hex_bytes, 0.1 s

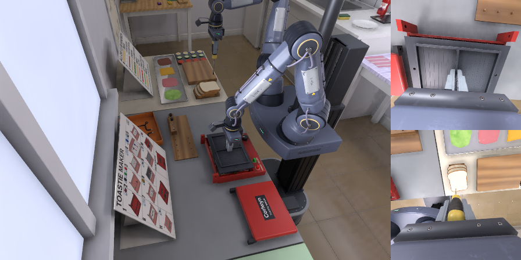R 96 581 1238, 0 100 0, -20 0 98, 29. L 142 791 723, 0 100 0, -21 0 98, 5. Base. Camera 1691, -1 69 73, 100 1 0

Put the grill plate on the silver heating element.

800800800800800800FF2809800821800800800FFF800800800
